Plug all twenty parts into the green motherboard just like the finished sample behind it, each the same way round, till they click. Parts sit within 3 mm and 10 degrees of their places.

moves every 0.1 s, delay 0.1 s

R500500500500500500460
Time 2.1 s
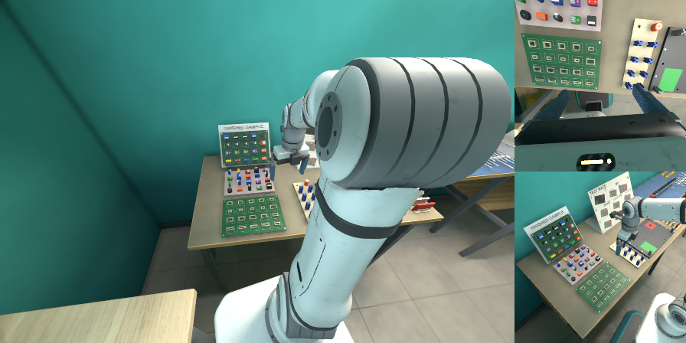C542 R529613365500600500596500528110e525518280

R498506505500493500460
R494517513500483500460
R490530524500471500460
R487540533500461500460
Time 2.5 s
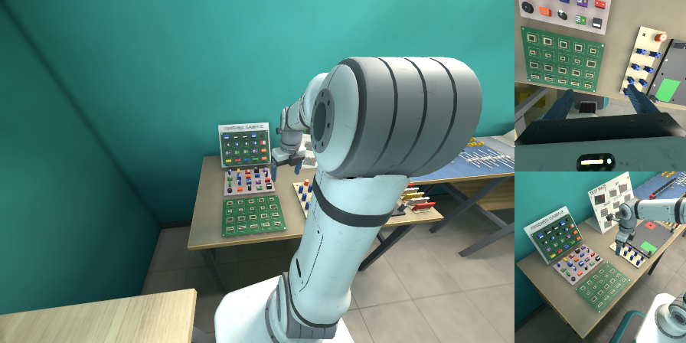C542 R526619371500600500587500549083e525519288

R485546537500455500460
R485548538501453500460
R485548537501453501465
R484547537501453501500
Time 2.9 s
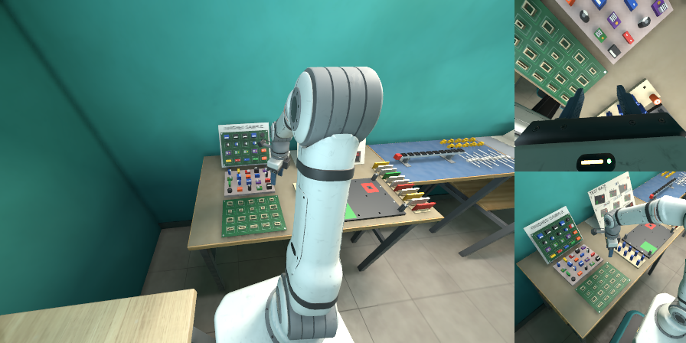C542 R520639386500600499538500592047e523527311

R486542534501459500500
R489534527501467500500
R493520517501479500500
R497508508501490500500
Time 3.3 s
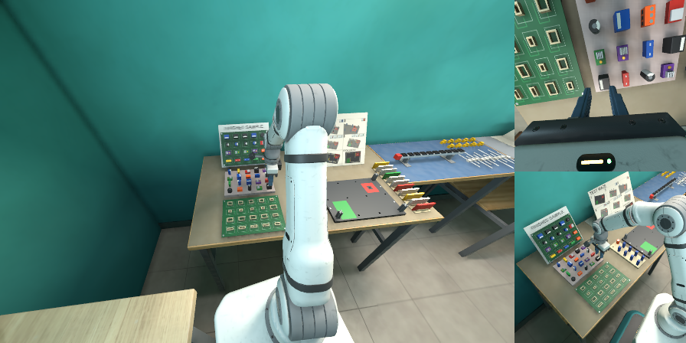C542 R516653397500600499491501600030e520535326

hold
hold
hold
R500502500
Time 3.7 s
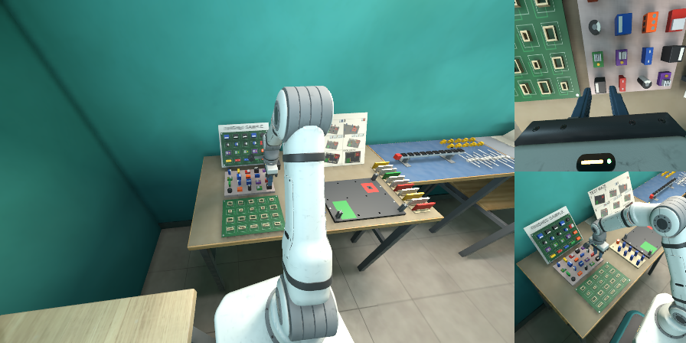C542 R516654398500600500488500599030e520536326

R501510500
R501519500
R500522500
R500518500
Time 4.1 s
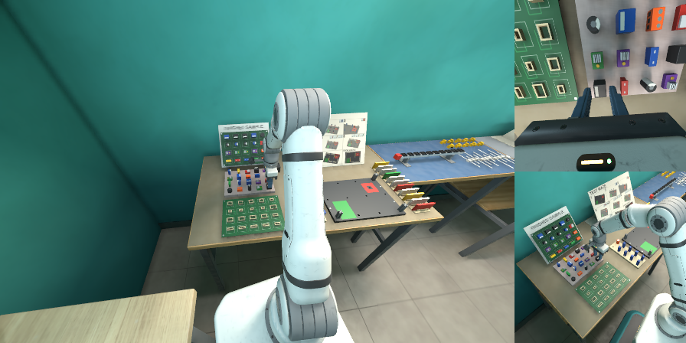C542 R516660398500600500488500599030e520538330

R500510499
hold
R500500500
R500500500500501500470
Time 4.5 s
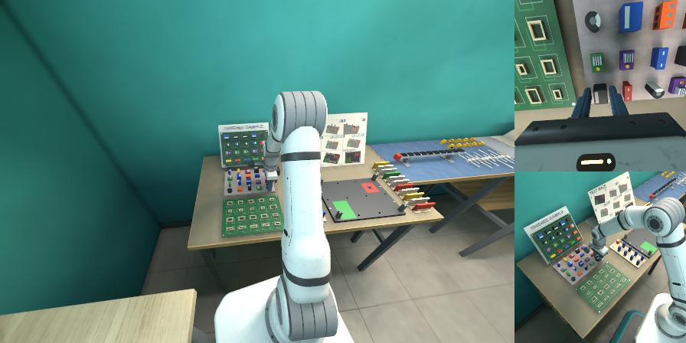C542 R516663398500600500488500599030e520539331

hold
hold
hold
hold
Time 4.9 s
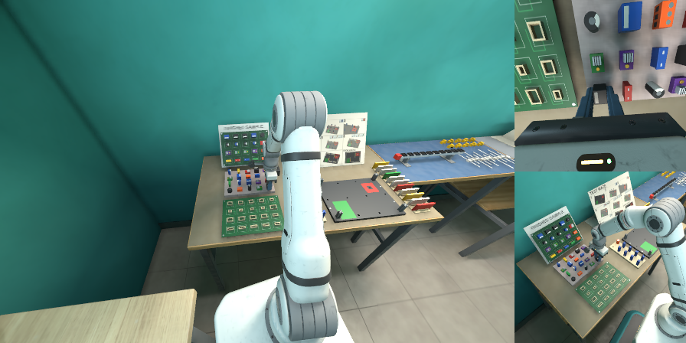C542 R516663398500600500489500599021e520539331

hold
R500494500
R500488500
R500481500
R499476499
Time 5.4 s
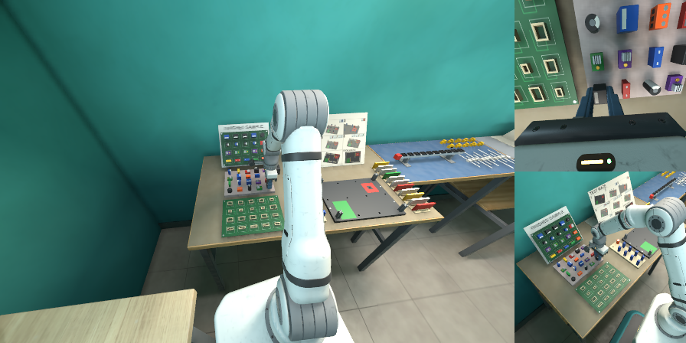C542 R516659398500600500489500599021e520538329

R496475495
R489478489
R476487476
R464495464
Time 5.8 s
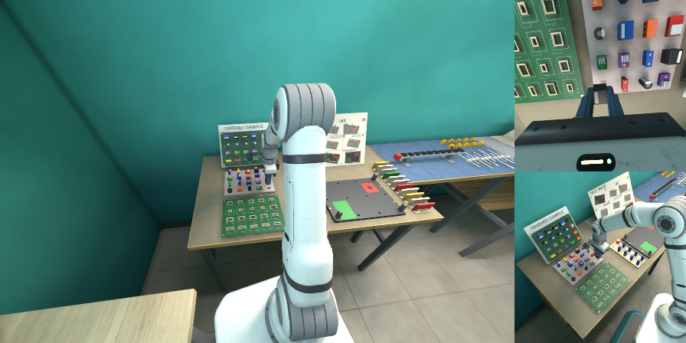C542 R511650393500600500489500599021e518533321

R459503457
R460509458
R471515469
R483517482
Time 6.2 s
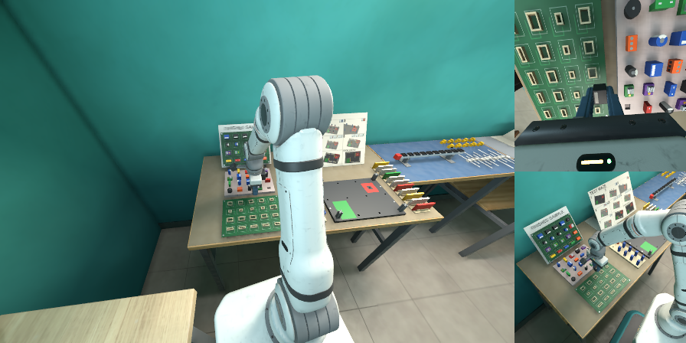C542 R495653377501600501489500599021e512529314

R493512493
hold
hold
R500499500
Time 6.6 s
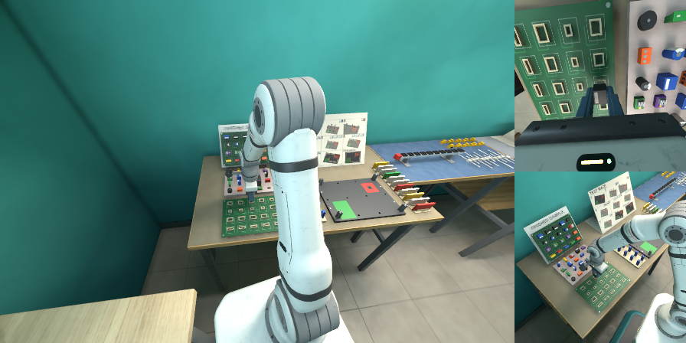C542 R493656375500600500489500599021e511530315

R500500500
R500503501500499500500
R500507502
R500508502
R500508501
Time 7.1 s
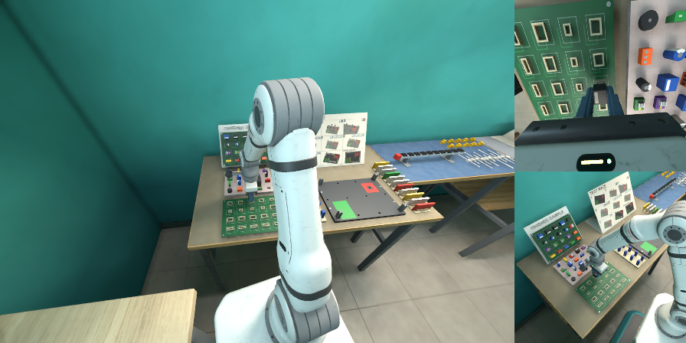C542 R493658376500600500488500599021e510531316

R499508500
R499510501
R500510501
R502511500
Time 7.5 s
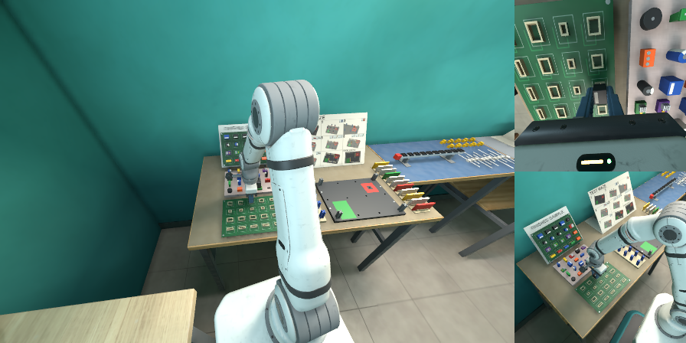C542 R493661376500600500488500599021e510532319

R501511499
R500508498
R500503499
R500499500
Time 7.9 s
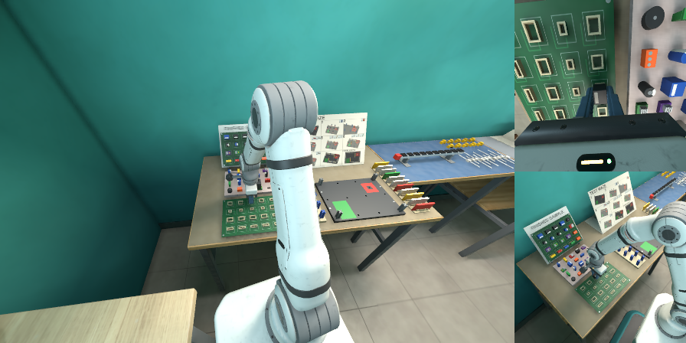C542 R493662376500600501488500599021e509532319

R500497500
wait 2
R500497500500500500510
R500497500500500500507
hold
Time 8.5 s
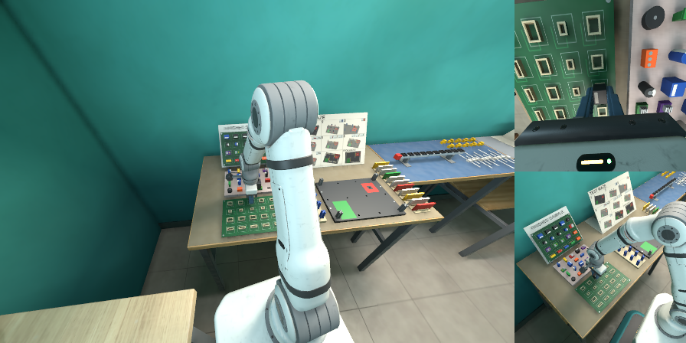C542 R493662376500600500488500599021e510532318

hold
hold
hold
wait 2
R500495500
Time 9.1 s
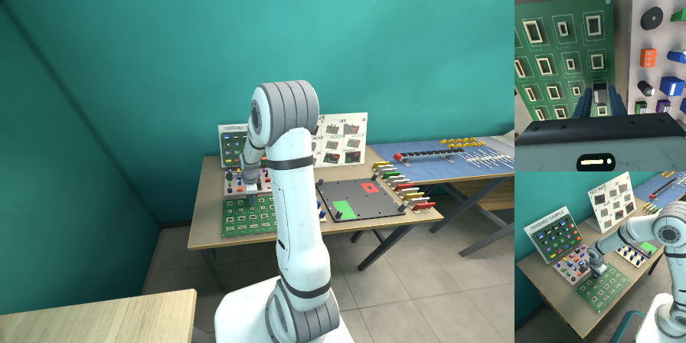C542 R493661376500600500488500599028e510532318

R500489500
R500482500
R500480503500500500497
R498486519500500500497
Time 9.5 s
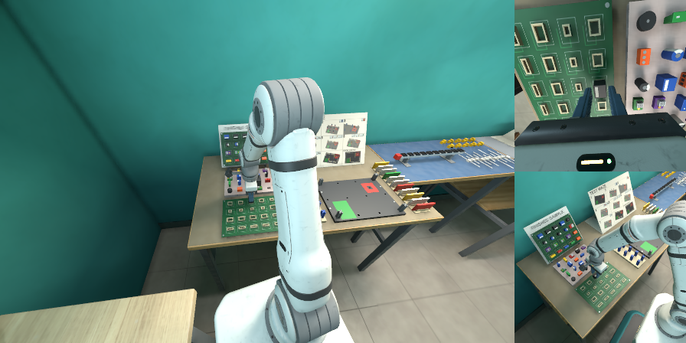C542 R493655377500600500488500599028e511529314

R496495535
R494505545
R495509543
R497507527
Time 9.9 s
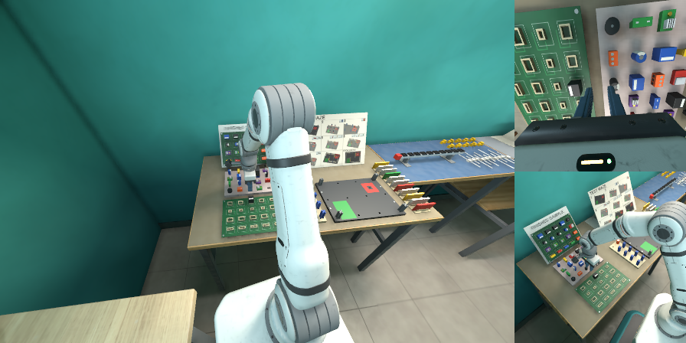C542 R491655393500600499488501599025e509536325

R499503510501500501500
hold
hold
R500508500
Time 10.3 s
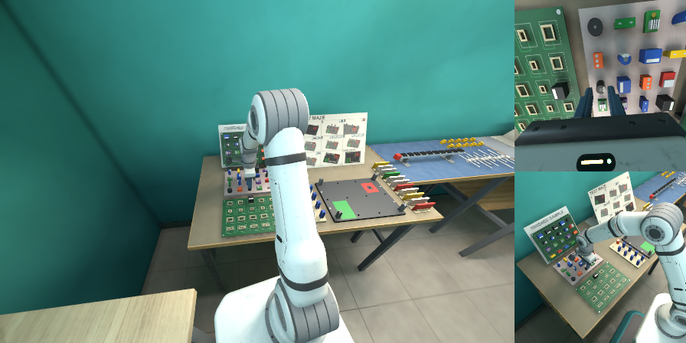C542 R491656395499600500488500599025e509537326

R500515500
R500517500
R500513500
R500507499
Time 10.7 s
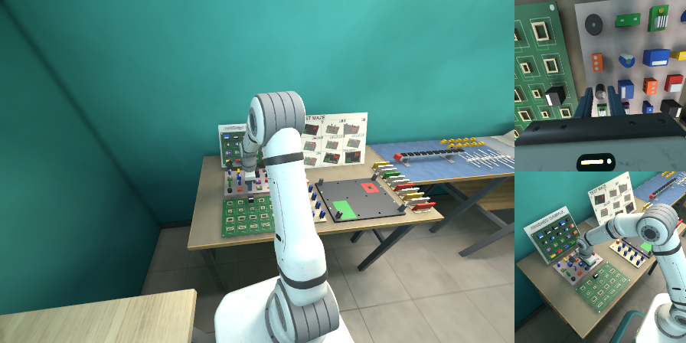C542 R491662395499600500488500599025e508539329

R500503499
hold
R500500500500500499475
hold
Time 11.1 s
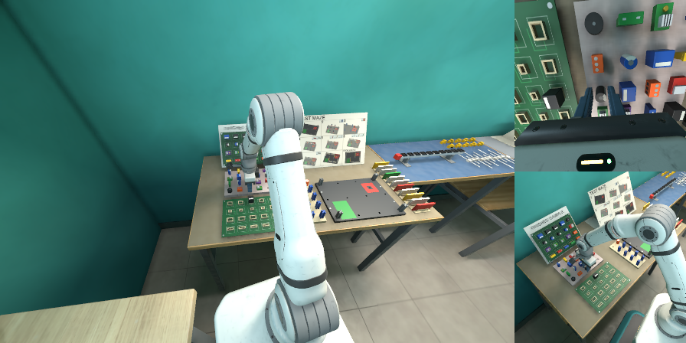C542 R491663395500600500488500599025e508540330

R500500500500500500500
hold
hold
hold
R500494500
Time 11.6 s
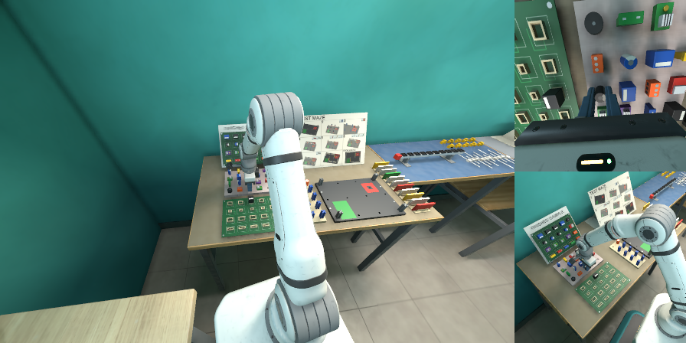C542 R491663395500600500488500599016e508540330

R500488500
R500481500
R499476498500502500500
R494475492500512500500
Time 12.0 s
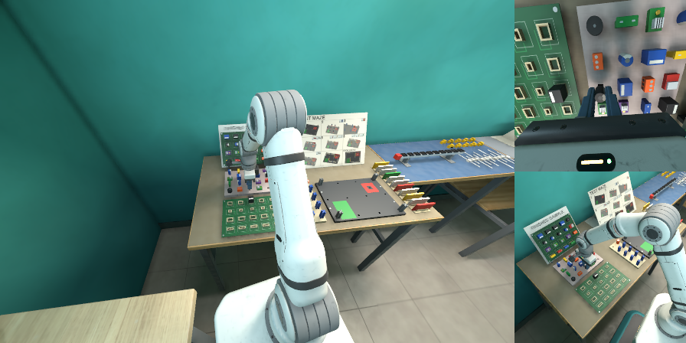C542 R491656395500600500490500599016e509537326

R488477482499524500500
R482486472499537500500
R478495465500547500500
R476499461500552500500
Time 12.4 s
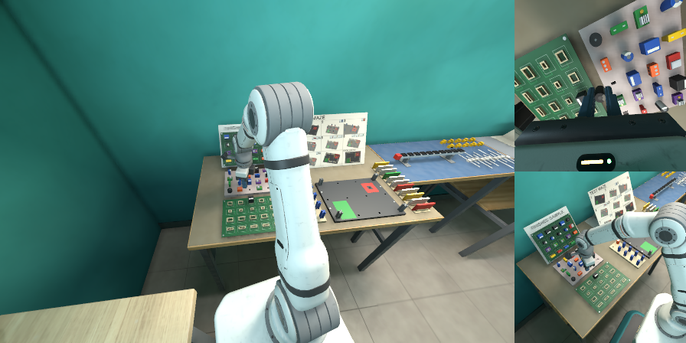C542 R484649385500600500538499593016e507531317

R476500460499553501500
R476504461499553501500
R476509463499551500500
R479514469499543500500
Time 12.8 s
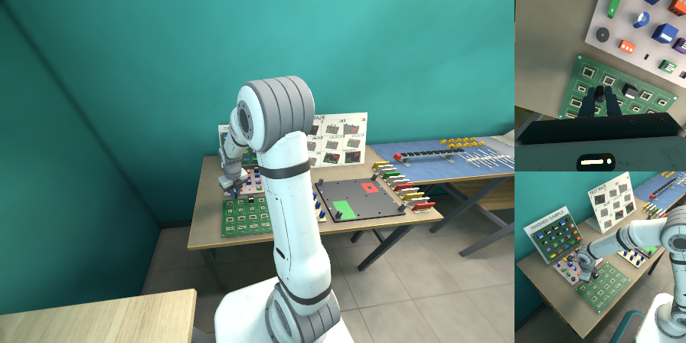C542 R474651369500600500591500541016e504528309

R485517476500533501500
R493512487500519501500
R497504495
hold
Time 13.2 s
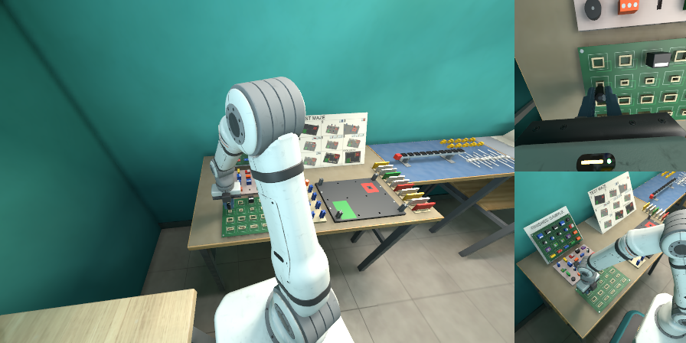C542 R469656362500600500599500512016e501529308

hold
R500507501
R500513501
R501515501
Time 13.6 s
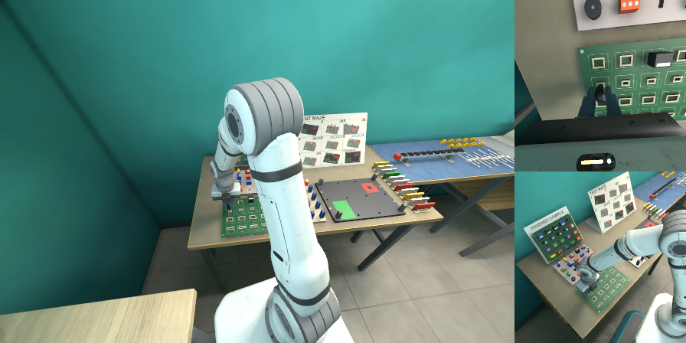C542 R469659362500600500599500512016e500530310

R502512501
R501509500
R500511498500500499500
R499511499
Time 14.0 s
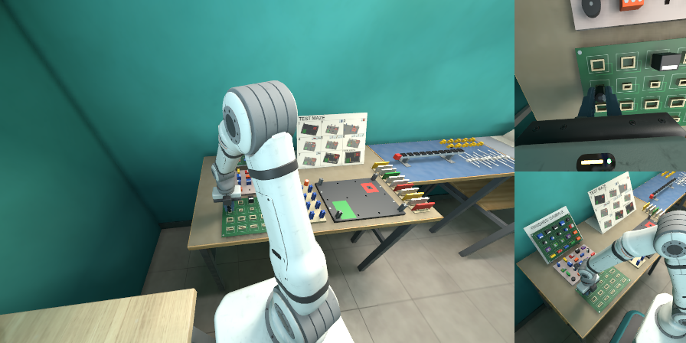C542 R469662362500600500599500512016e499531312

R498508501
R498504501
R499499500
R500498500
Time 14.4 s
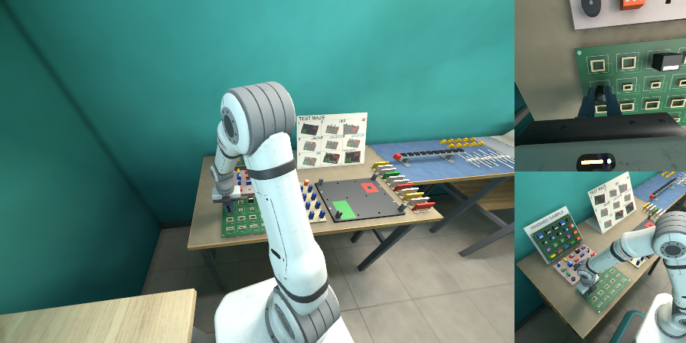C542 R469661362501600500599499512016e499531311

hold
hold
R500498500500500500510
R500498500500500500508
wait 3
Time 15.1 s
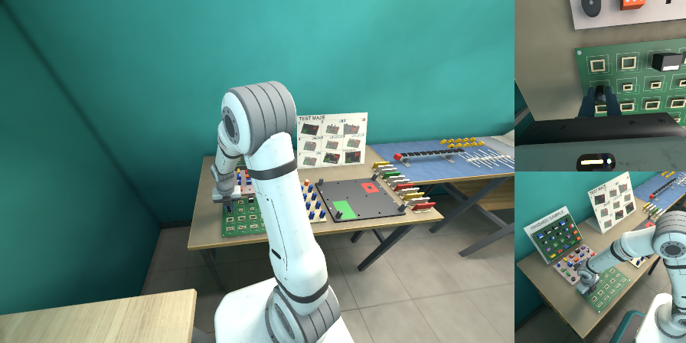C542 R469661362500600500599500512016e499531311

hold
hold
hold
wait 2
R500495500
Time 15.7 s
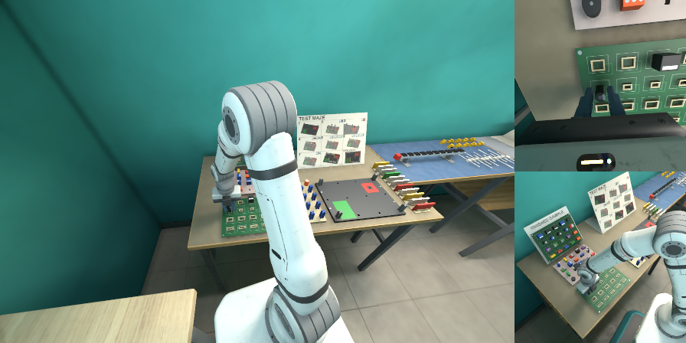C542 R469661362500600500599500512024e499531311

R500489500
R500482500
R500480501500500500508
R499486506
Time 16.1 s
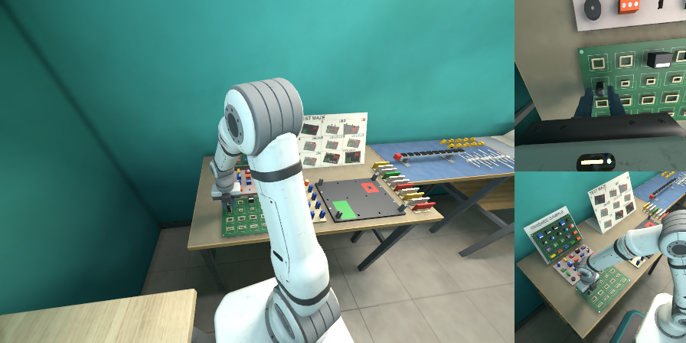C542 R469655363500600500599500512024e502528308

R498494514
R496500532
R494500548
R493501556
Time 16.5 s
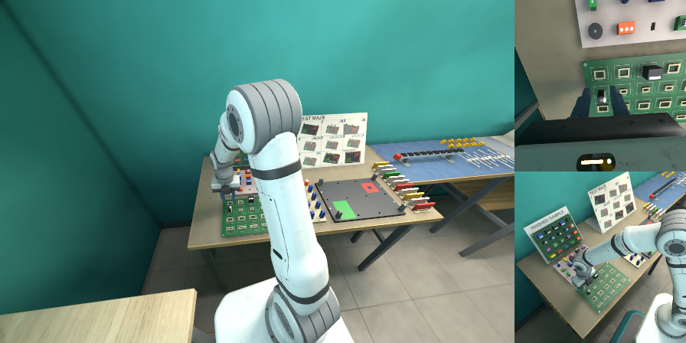C542 R468653375500600500599500512032e500532314

R494501554
R496505539
R497509523
R498507509
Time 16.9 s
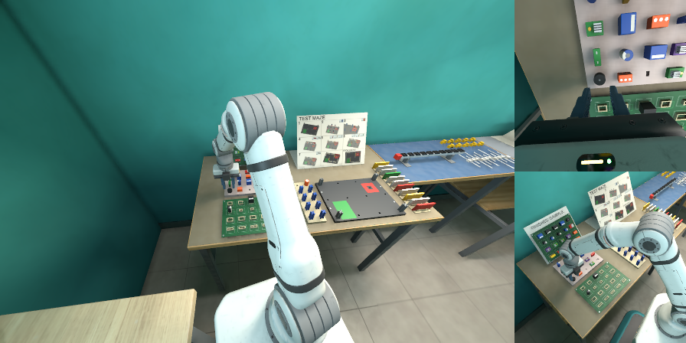C542 R466655392500600499599500512032e497540325

hold
hold
hold
R501509501
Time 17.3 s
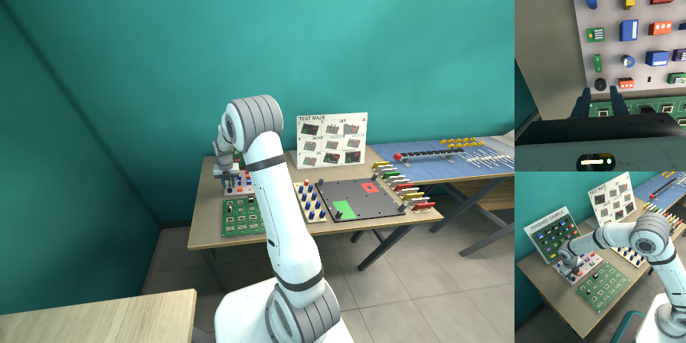C542 R466656392500600500599500512032e497540326

R501517501500501500500
R500519501
R500515500
R500509499
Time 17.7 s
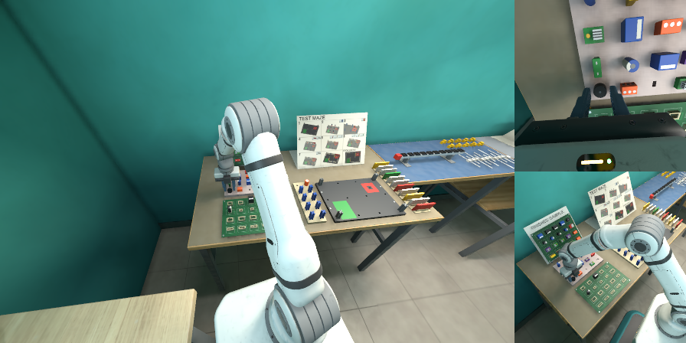C542 R466663393500600500599500511032e496543329

hold
R500500500
R500500500501500500468
hold
hold
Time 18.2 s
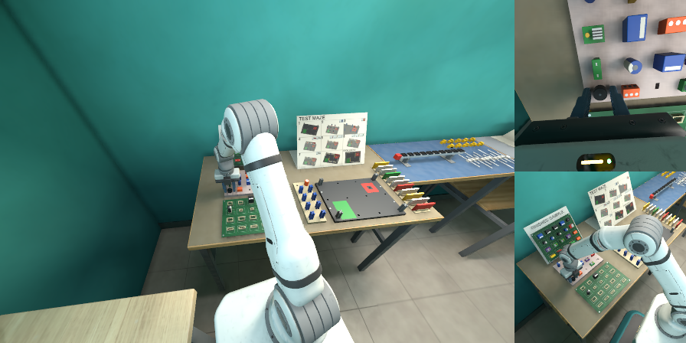C542 R466664393500600500599500511027e495543329

hold
hold
hold
R500494500
R500488500
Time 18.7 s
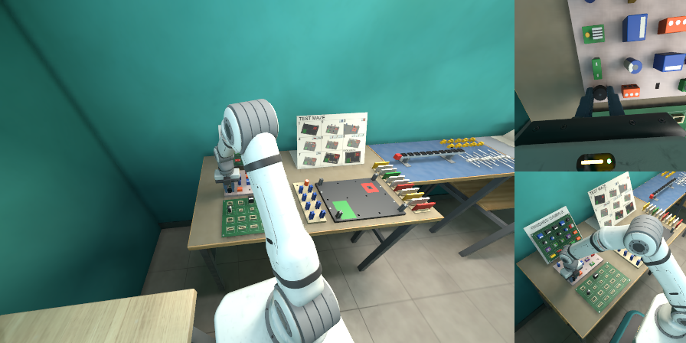C542 R466664393500600501599500511022e496543329

R500481500
R503476499
R514475496499500500500
R528478493
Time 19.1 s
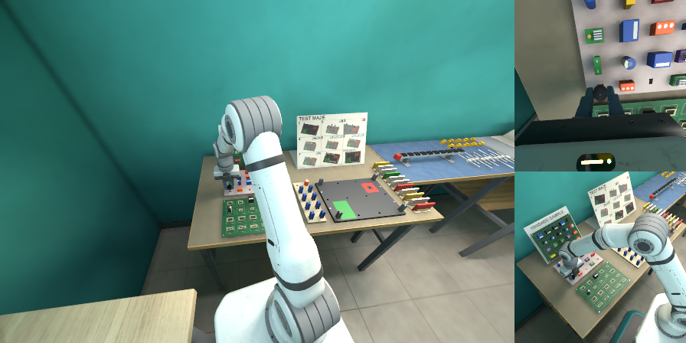C542 R467655392500600501599500511022e499539325

R544487489
R554495486
R560499484
R561501485
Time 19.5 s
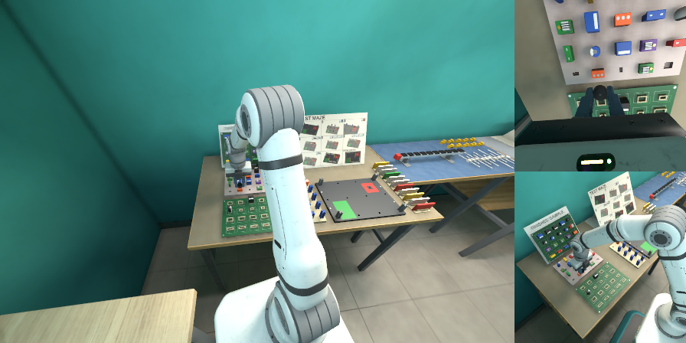C542 R486651387500600500599500511022e509532318

R560504485
R559509485
R550514487
R537517490
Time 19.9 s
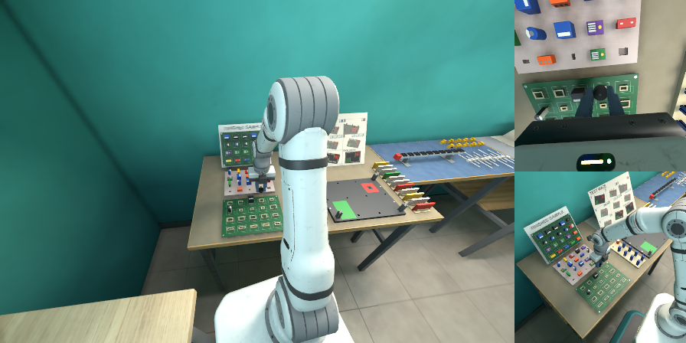C542 R511653381499600500599501511022e520529315

R520512495
hold
hold
hold
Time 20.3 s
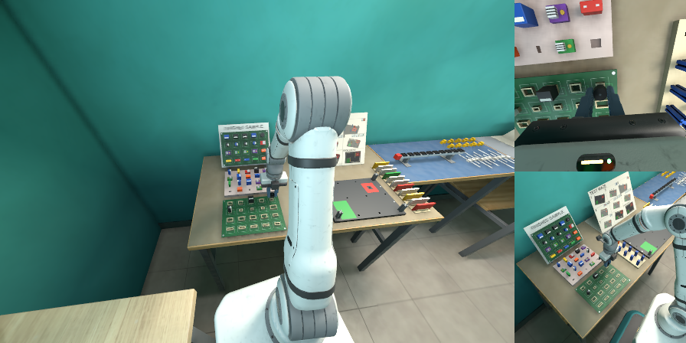C542 R518657379500600500599500511022e521530316

R500507500
R500514499
R501515500
R502512501501500500500
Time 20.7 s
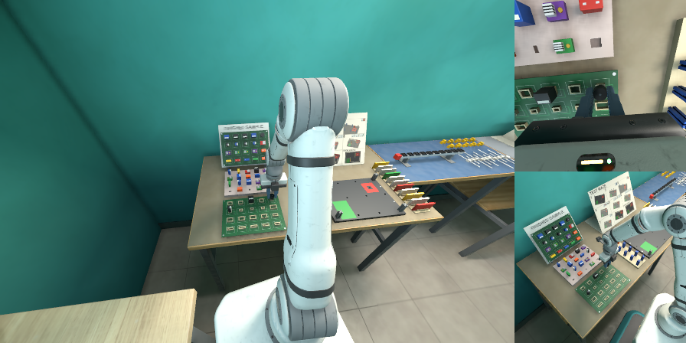C542 R518661378500600500599500511022e521531319

R501509499
R500508498
R499510499
R498511500
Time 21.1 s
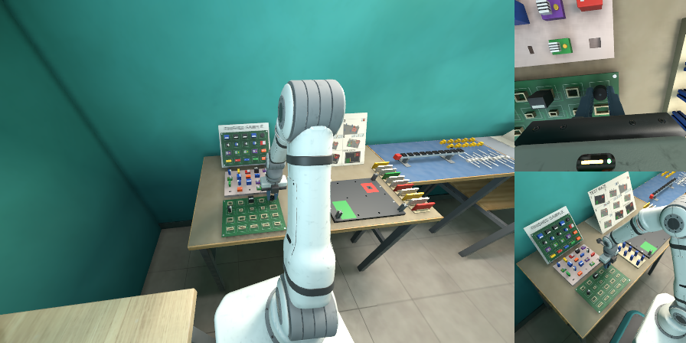C542 R518662379500600501599500511022e521532320

R499513501
R500513501
R500506500
R500499500
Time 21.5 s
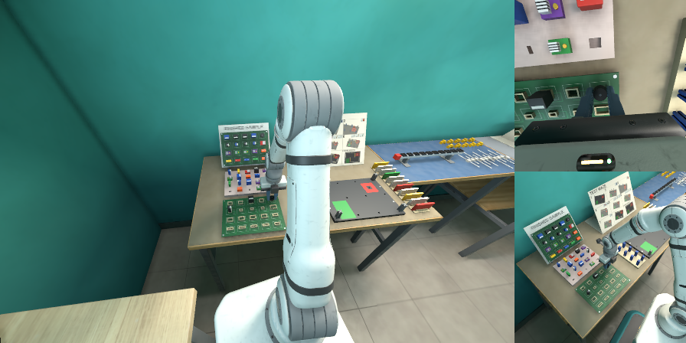C542 R518663379500600501599500511022e521532321

R500497500
hold
hold
R500497500500500500510
R500497500500500500508
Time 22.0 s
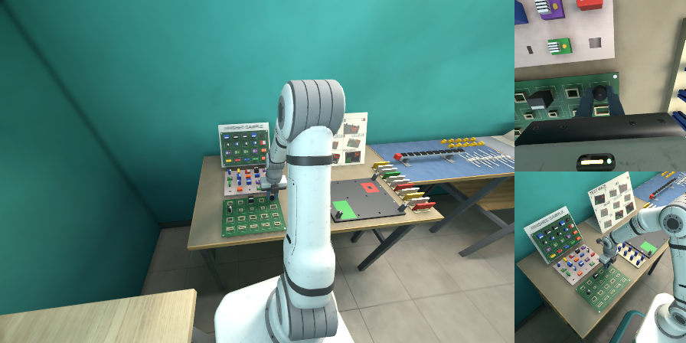C542 R518663379500600501599500511022e521531320

hold
hold
hold
hold
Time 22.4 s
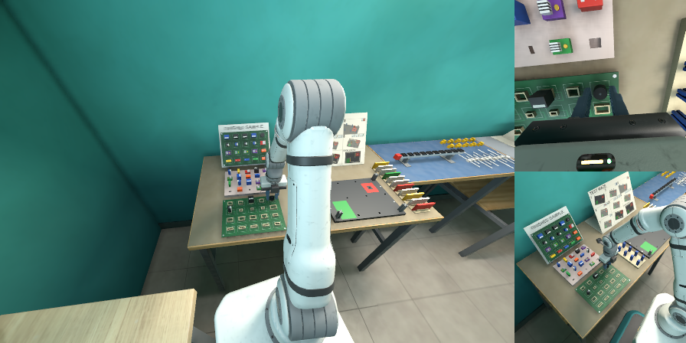C542 R518662379500600501599500511030e521531320

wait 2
R500495500
R500488500
R500480499
R498477502499500500506
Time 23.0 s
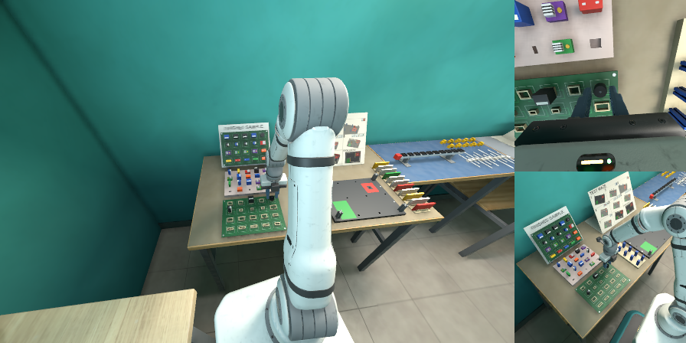C542 R518658379500600501599500511030e521529316

R486484517
R473495533
R465505542
R467508540
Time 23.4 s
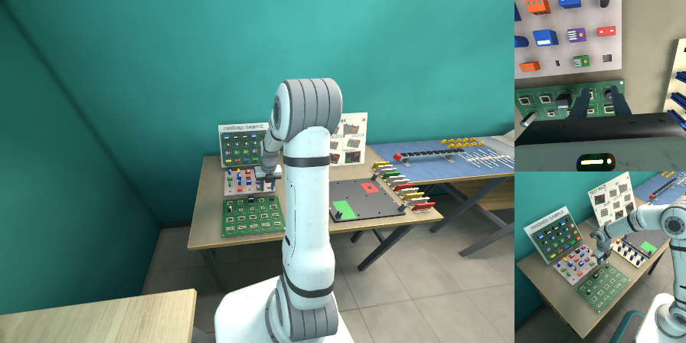C542 R509654390501600500599499511036e517533322

R479507525
R492503509
R499500501501500501500
R500499500
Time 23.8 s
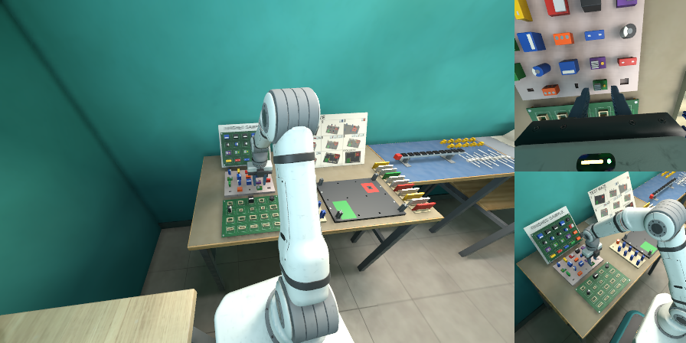C542 R503656397500600500599500511036e514537327

hold
R501501499
R501509500
R500517500
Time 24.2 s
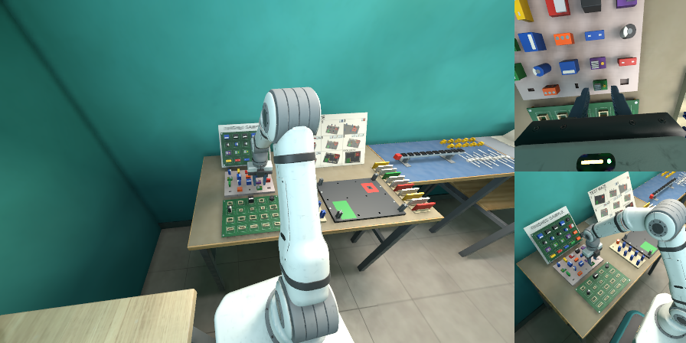C542 R503657397500600500599500511036e515537328

R500520500
R500516500
R500509500
hold
